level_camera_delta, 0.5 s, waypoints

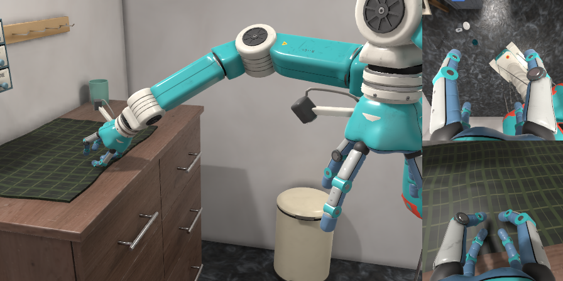R -294 424 1043, -68 67 30, 72 52 46, 32, tips 0 -23 123, 23 0 123, 0 23 123, -22 0 123. L 186 242 445, 0 100 0, -51 0 86, 126, tips 0 73 123, 73 0 123, 0 -73 123, -73 0 123. Camera 1249, 0 35 94, 100 0 0

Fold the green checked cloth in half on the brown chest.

R523500481500500500501t500500499i500500500m500501500r499500500 L500500500
